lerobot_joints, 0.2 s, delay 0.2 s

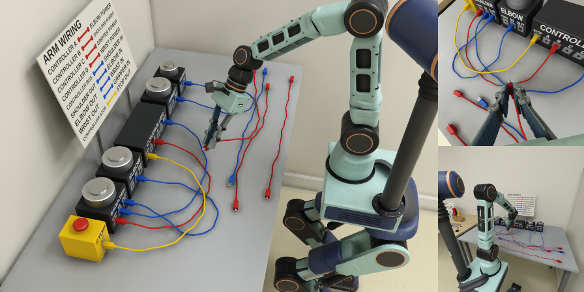R joints 0 4 -10 126 41 42 -89, 463 52 99, 32 39 -87, 77 -64 0, 13. Torso joints 206. Base. Camera 188 1059 1055, 17 -71 -68, -97 -24 0
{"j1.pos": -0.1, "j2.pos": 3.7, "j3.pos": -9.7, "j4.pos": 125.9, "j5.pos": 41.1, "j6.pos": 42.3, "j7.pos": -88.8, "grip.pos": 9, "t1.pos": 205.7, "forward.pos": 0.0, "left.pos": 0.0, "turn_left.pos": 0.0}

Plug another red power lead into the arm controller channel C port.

{"j1.pos": -2.2, "j2.pos": 8.2, "j3.pos": -10.3, "j4.pos": 121.0, "j5.pos": 39.3, "j6.pos": 33.4, "j7.pos": -70.6, "grip.pos": 0, "t1.pos": 205.7, "forward.pos": 0.0, "left.pos": 0.0, "turn_left.pos": 0.0}
